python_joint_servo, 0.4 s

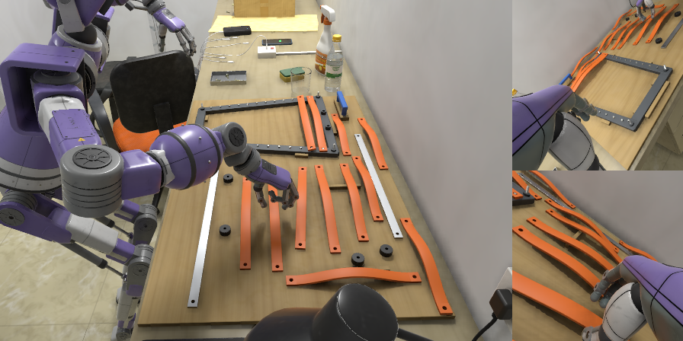R joints 110 74 -92 115 48 -58 64, 526 -314 831, 0 1 -100, 99 -15 0, 35, tips 15 22 124, 24 72 125, 6 72 125, -10 40 66. L joints 100 125 -62 135 122 -54 -28, 303 357 986, 0 0 -100, -82 57 0, 96, tips 15 12 123, 21 -106 124, 4 -106 125, -13 -107 122. Torso joints 347. Base. Camera 390 -1019 1479, 10 79 -61, 99 -15 -3
right.servo_j([1.923, 1.285, -1.612, 2.010, 0.838, -1.017, 1.109])
right.gripper.move(0.035)
right.move_thumb(0.015, 0.022, 0.124)
right.move_index(0.024, 0.072, 0.125)
right.move_middle(0.006, 0.072, 0.125)
right.move_ring(-0.010, 0.040, 0.066)
left.servo_j([1.738, 2.189, -1.080, 2.352, 2.133, -0.937, -0.492])
left.gripper.move(0.096)
left.move_thumb(0.015, 0.012, 0.123)
left.move_index(0.021, -0.106, 0.124)
left.move_middle(0.004, -0.106, 0.125)
left.move_ring(-0.013, -0.107, 0.122)
torso.move(0.347)
base.move(0.000, 0.000, 0.000)

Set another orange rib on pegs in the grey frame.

right.servo_j([1.919, 1.269, -1.671, 1.984, 0.794, -0.974, 1.151])
right.move_index(0.024, 0.071, 0.125)
right.move_ring(-0.010, 0.039, 0.065)
left.servo_j([1.737, 2.188, -1.082, 2.352, 2.132, -0.935, -0.493])
